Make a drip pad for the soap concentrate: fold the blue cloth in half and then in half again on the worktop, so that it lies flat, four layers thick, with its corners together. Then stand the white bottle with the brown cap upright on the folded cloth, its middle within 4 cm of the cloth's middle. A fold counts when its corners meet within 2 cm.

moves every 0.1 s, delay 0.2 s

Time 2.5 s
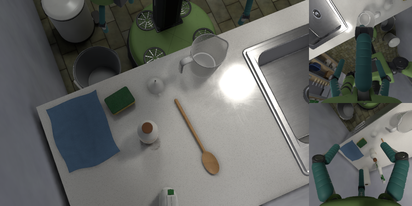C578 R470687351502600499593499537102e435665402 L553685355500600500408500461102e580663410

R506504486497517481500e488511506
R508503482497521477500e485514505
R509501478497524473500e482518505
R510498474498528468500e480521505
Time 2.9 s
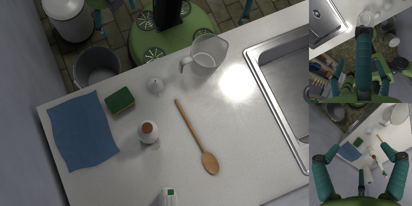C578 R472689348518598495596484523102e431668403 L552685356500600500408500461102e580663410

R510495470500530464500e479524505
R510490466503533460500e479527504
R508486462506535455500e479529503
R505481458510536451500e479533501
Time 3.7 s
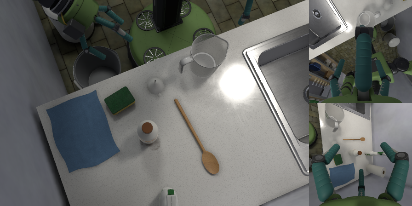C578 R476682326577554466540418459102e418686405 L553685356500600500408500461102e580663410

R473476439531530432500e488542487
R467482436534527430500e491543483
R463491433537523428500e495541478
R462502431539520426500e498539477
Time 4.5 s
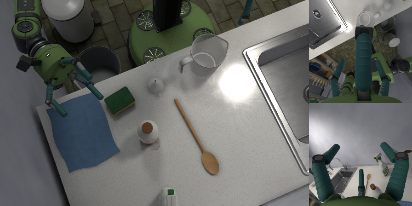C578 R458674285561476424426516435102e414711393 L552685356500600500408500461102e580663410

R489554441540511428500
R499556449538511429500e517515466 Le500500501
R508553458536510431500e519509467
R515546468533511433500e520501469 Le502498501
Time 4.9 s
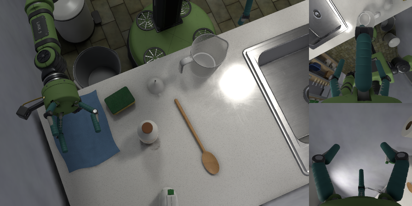C578 R451688265529478407465588468102e419719382 L552685355500600500408500461102e580663410

R520542476531513436500e520495470 Le502499500
R518541485529516443500e520493474
R510544494528520450500e518493479
R499550501527523458500
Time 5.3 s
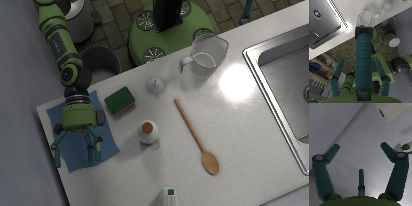C578 R456704254509501400535594504102e425718373 L552685355500600500408500461102e581663410

R488555508526525466500
R481557514525526473500
R479557519524525479500e505507493
R479554523522523482500e504509495
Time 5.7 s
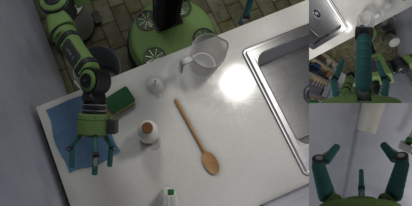C578 R455722255489534407578561513102e429718368 L553685356500600500408500461102e580663410

R482550525521522485500e504512496 Le500500500
R484544526519520487500e504510496
R487538526517518490500e503509498
R489533525515515492500e503508497
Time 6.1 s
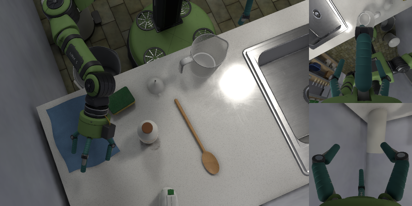C578 R449737261477555420589545505102e430721367 L553685355500600500408500461102e580664409

R492527522513513494500
R494522518510511495500
R495516514508508496500
R497511509505505497500
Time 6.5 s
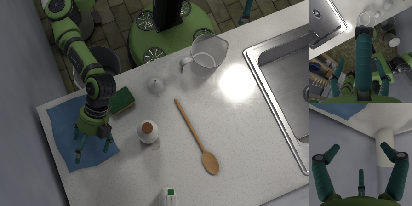C578 R445748270470571436593535495102e430723367 L552685356500600500408500461102e580663410

hold
hold
R500501501501501500500
hold
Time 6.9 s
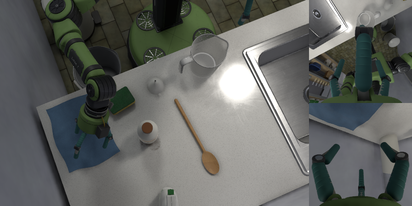C578 R445751272469574440594533493102e430723367 L552685356500600500408500461102e580663410

R500500500
hold
R497503498500500500460
R488512492500500500460
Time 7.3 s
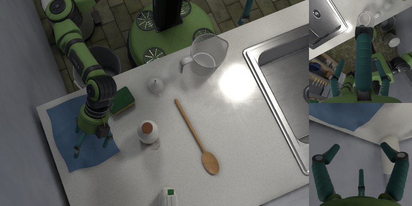C578 R445751272469575441594533492102e431723366 L553685355500600500408500461102e580663410

R478524485500500500460
R468535478500500500460
R463540474499500500469
R463542474
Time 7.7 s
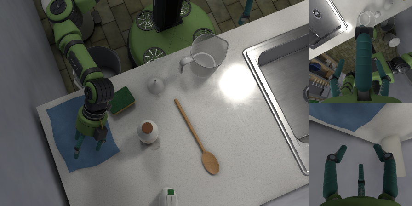C578 R439757268469575441594533492047e431725366 L553685356500600500408500461102e580663410

R467540477
R474535482
R481528488
R489517493
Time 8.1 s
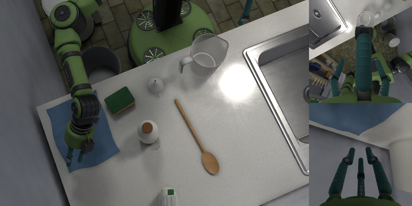C578 R429769261469575441594533492032e434729363 L552685355500600500408500461102e580663410

hold
hold
hold
hold
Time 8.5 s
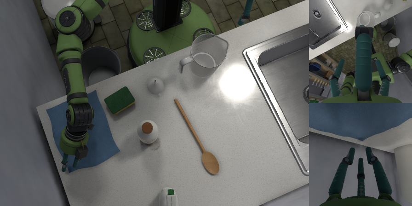C578 R426775259469574441594533492032e436730362 L552685355500600500408500461102e580663410

R500502500
R500504499
R500506499
R500507499
R500508499
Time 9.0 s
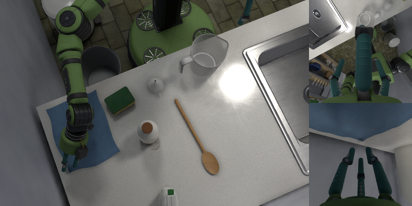C578 R426775259469574441594533492032e436731362 L552685356500600500408500461102e580663410

R500508499500499501500
R500508499
R500508500
R500508500
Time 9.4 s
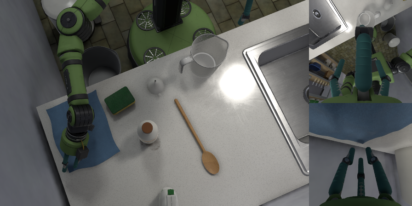C578 R426778258468574441594534492032e437732362 L552685356500600500408500461102e580663410

R500508500
R500507500
R500508500
R499508500
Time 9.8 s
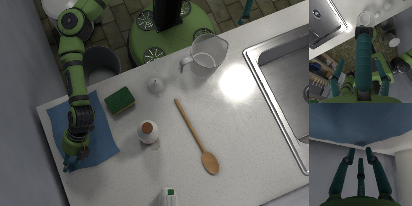C578 R426780258468574440594534493032e437732362 L552685356500600500408500461102e580663410

R500508500
R500507500
R500507500
R500500500
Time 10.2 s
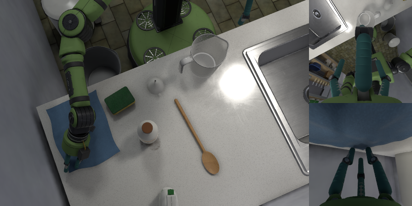C578 R425783258468574440594534493032e437733362 L552685356500600500408500461102e580663410

hold
hold
hold
hold
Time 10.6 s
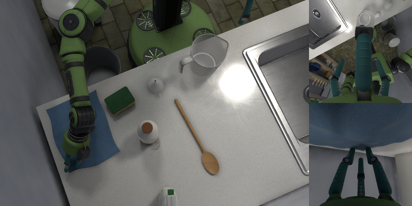C578 R426783258468574440594534492032e437733362 L553685356500600500408500461102e580663410

hold
hold
R500501500
R500503500
R500504500
R500505500
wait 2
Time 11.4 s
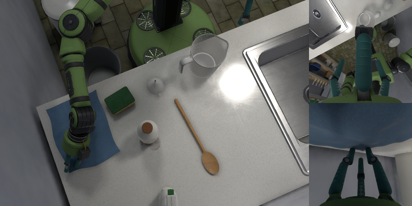C578 R426783258468574440594534492032e437733362 L553685356500600500408500461102e580663410

R500505500501500500490
R500507501501500500490
R501507502501500500490
hold
hold
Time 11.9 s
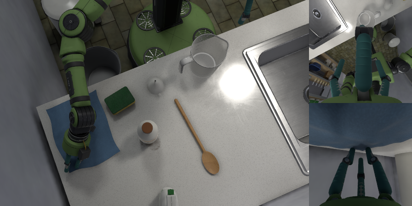C578 R426783259468573440594534492032e437734362 L553685356500600500408500461102e580663410

R500506501
hold
R499504500501500499495
hold
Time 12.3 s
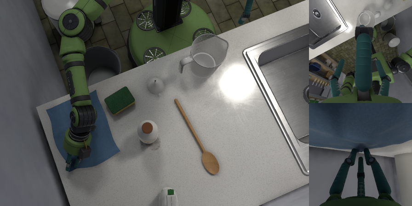C578 R426783259468573440594534493021e437734362 L553685356500600500408500461102e580663410

hold
hold
hold
R499504500501500500492
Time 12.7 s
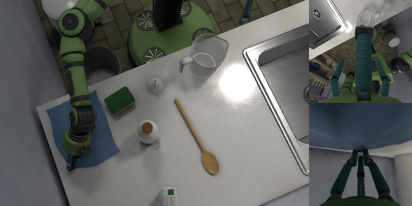C578 R426784259469574440594534493016e437734362 L553685356500600500408500461102e580663410

R500505500501500500492
R500505500500500500495
hold
hold
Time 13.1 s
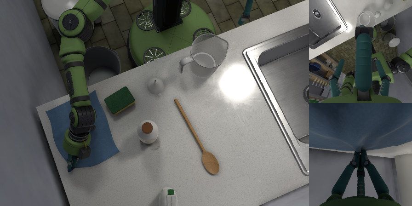C578 R426784259469574441594534493006e437734362 L553685356500600500408500461102e580663410

hold
hold
hold
R498489503499506501500
R497478507498511503500
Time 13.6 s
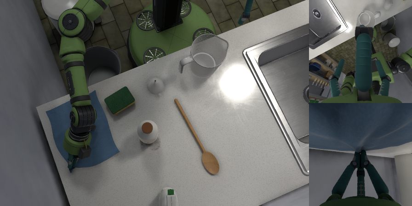C578 R426784259469574440594534493004e437734362 L553685356500600500408500461102e580663410

R494465513496517504500
R492460519495520504500
R488461526494523505500
R485465530495526505500
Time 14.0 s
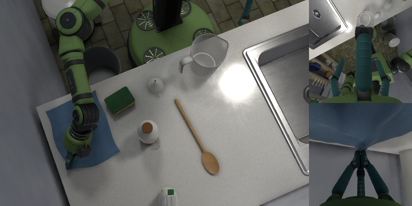C578 R424774264456570444590536475004e435732364 L553685355500600500408500461102e580663410

R483473534496530504500
R482480535498532503500
R482487537499534502500
R483494537500534501500
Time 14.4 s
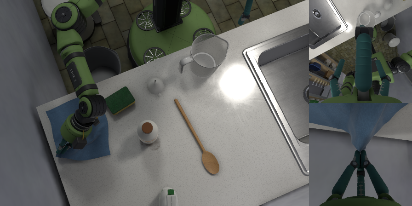C578 R420766273440566455578538450003e433729365 L552685356500600500408500461102e580663410

R483501538500534500500
R482509538501534499500
R482517538501533497500
R483525536501531495500
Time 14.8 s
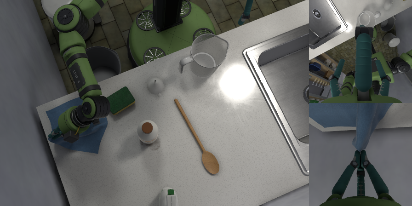C578 R413766286427566484551538423003e435730363 L553685356500600500408500461102e580663410

R485531532501526494500
R488536527501522493500e503506499
R491535521500515493500
R493531515500511493500
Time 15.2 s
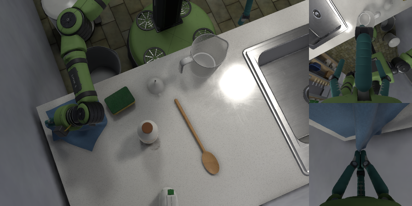C578 R408776296429571505529536411003e437733362 L552685356500600500408500461102e580663410

R496520509
R498511504
hold
hold
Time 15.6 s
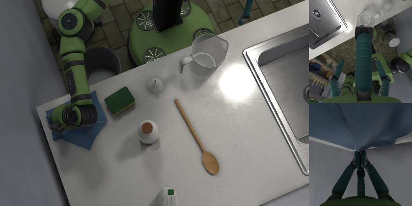C578 R407782299434574510525535409003e436734363 L552685356500600500408500461102e580663410

hold
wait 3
R500500500500500500515
hold
hold
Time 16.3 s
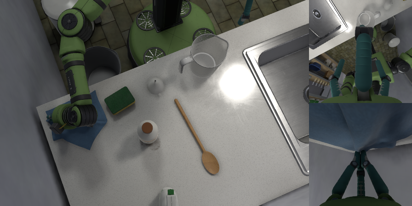C578 R407783299434574510525535410004e436734363 L552685356500600500408500461102e580663410

hold
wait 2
R500489500
R500477500499500500500
R501467499499497500500
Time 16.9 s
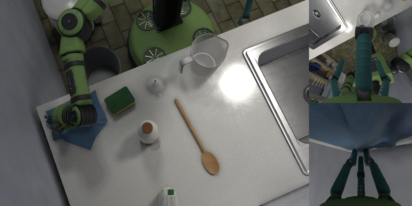C578 R407782299434574510525535410018e436734363 L552685355500600500408500461102e580663410

R504466497499492500500
R511472493499480500500
R518480489499468499500
R525487486500457499500
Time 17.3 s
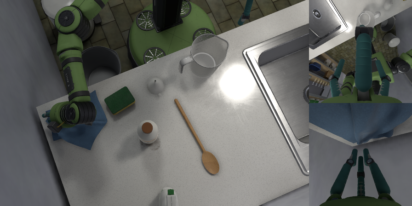C578 R408773299433574506529534410018e433730365 L553685356500600500408500461102e580663410

R529491485500452499500
R532493485500449499500
R534493485500448499500
R534493485500447499500
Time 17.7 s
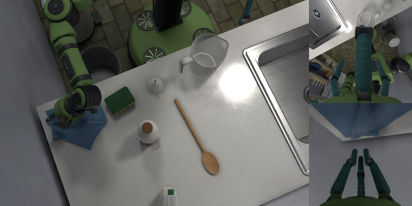C578 R415768294438575476566533432018e424726375 L552685356500600500408500461102e580663409

R533494484500447499500
R529499483499447499500
R524505481500448498500
R519510481500450498500
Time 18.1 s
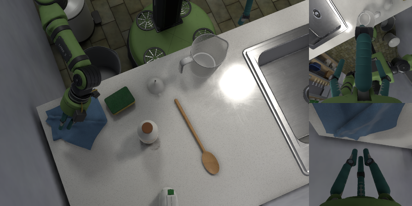C578 R426766289462575446592533480018e417719384 L553685356500600500408500461102e580663409

R514511481499453498500
R512511482499456498500
R509510482498459499500
R509510483498461499500
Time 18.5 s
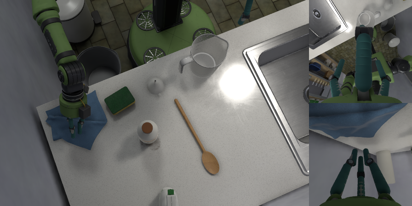C578 R433770283501576435588531537018e416717388 L552685356500600500408500461102e580663410

R509510484499460499500
R510510484499460499500
R511509485499462499500
R511508488498467499500e529521461
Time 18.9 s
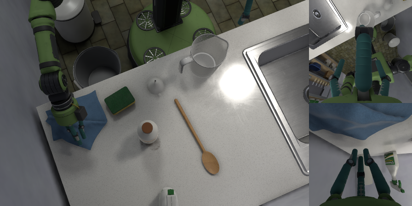C578 R435773279526576440568530567018e420723381 L552685356500600500408500461102e580663410

R508506493498477499500e523513471
R505503497499487500500
hold
R500499500
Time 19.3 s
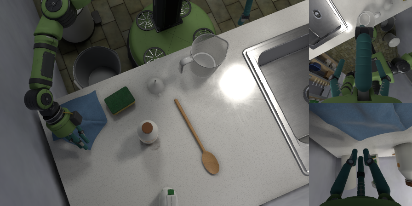C578 R438775275546574451542530586018e427728370 L552685355500600500408500461102e580663410

hold
hold
hold
R500508500500500500518
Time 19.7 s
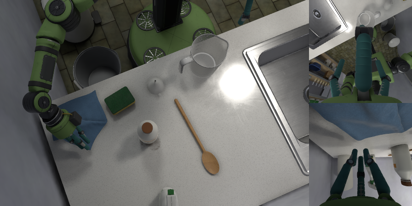C578 R438775275547574453539530587018e428728370 L552685356500600500408500461102e580664409

R500516500
R500520500
R500518499
R500514499
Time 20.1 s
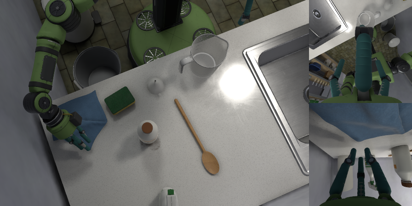C578 R439778275547574453539530587036e429730369 L553685356500600500408500461102e580664409

R500510500
R500506500
hold
hold
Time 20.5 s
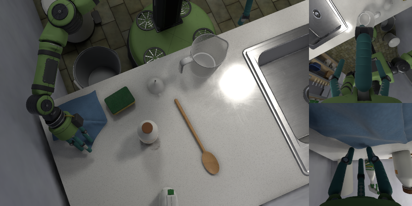C578 R439783275547574453539530587036e429731369 L552685355500600500408500461102e580664409

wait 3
R500502500
hold
R500503500
R500504500500500500500
hold
hold
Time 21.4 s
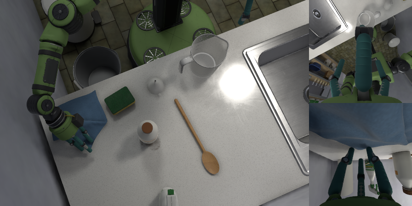C578 R439783275547574452540531586036e429731369 L553685356500600500408500461102e580664409

hold
R501505502501500500490
R502506505501500500490
R503506507501500500490
R504504506500500500492
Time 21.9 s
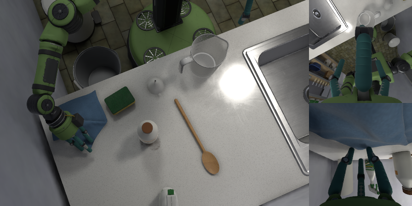C578 R438783275547574452540531586026e429731370 L553685356500600500408500461102e580664409

hold
hold
hold
hold
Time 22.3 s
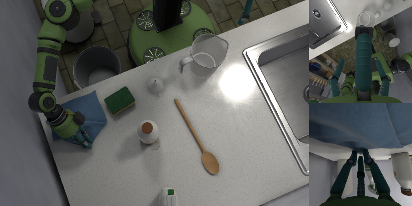C578 R439784276547574451540532586018e427731372 L553685356500600500408500461102e580664409

R501503500501499500491
R502505503501499500491
R503504505500500500495
R503504505
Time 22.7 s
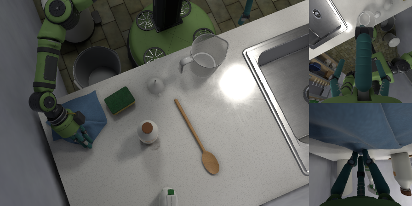C578 R440784277547574452539531586008e427731372 L553685356500600500408500461102e580664409

hold
hold
hold
hold
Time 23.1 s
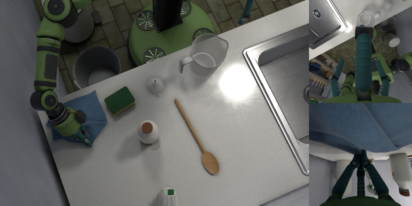C578 R440784278547574451540532586004e425730373 L553685356500600500408500461102e580664409

R500498502494498508500
R500494505488497516500
R501489508481496523500
R501484510478495525500
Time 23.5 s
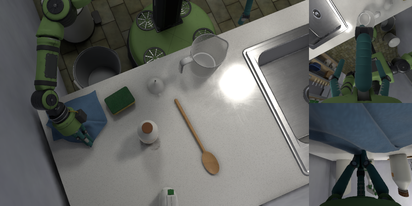C578 R440784278543574449536538585004e423728376 L553686355500600500408500461102e580664409

R502481512476494525500
R502481513476493524500
R503484513478493521500
R503488512482493517500
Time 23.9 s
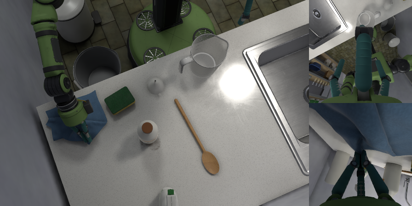C578 R440779282525569432517566573004e416719387 L553685356500600500408500461102e580664409

R502490511485494515500
R501491511486494514500
R501491511485494514500
R501491512485493514500e491510523
